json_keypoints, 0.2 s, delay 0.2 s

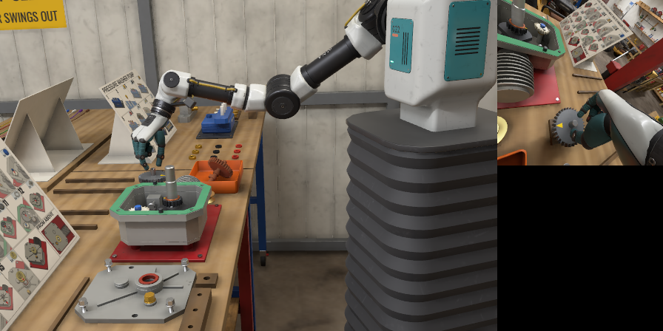R 586 -419 981, 0 0 -100, 87 49 0, 14, tips 15 26 125, 15 67 125, 6 43 74, -10 40 66, -22 39 60. Base. Camera 680 1000 1442, -24 -91 -32, -96 27 -4
{"arm": {"points": [586.8, -418.5, 1100.8, 571.7, -426.9, 980.8, 601.1, -410.2, 980.7], "thumb": [15.0, 26.5, 124.7], "index": [14.9, 67.1, 125.0], "middle": [6.1, 43.5, 74.1], "ring": [-9.8, 40.0, 65.8], "little": [-21.6, 38.9, 59.7]}, "base": [0.0, 0.0, 0.000]}

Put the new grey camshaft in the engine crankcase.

{"arm": {"points": [586.0, -417.6, 1083.0, 571.5, -426.3, 963.0, 600.9, -409.6, 963.0], "thumb": [15.0, 26.5, 124.8], "index": [14.9, 66.3, 124.9], "middle": [5.7, 43.9, 73.9], "ring": [-9.9, 39.9, 65.8], "little": [-21.6, 39.1, 59.7]}, "base": [0.0, -0.1, 0.000]}
